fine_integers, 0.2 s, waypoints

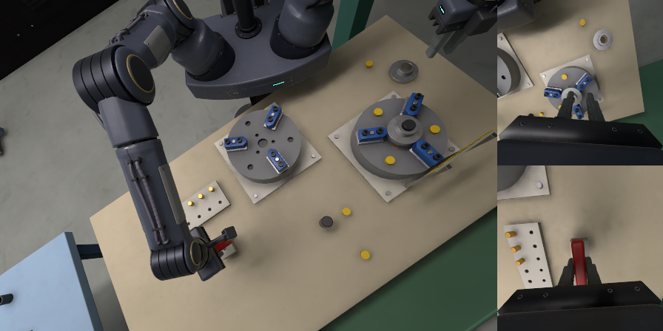R 642 -192 123, 0 0 -100, 90 43 0, 20. L 303 398 293, 0 -1 -100, 0 100 -1, 24. Base. Camera 638 22 763, -31 -14 -94, 13 97 -19
64228,-19160,12327,-16724,-26549,9,1952,30273,39802,29253,-62,-31416,83,2440,0,0,0

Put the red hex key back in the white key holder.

64232,-19116,11749,-16712,-26523,-70,0,30283,39814,29243,-63,-31415,82,2440,4,9,1
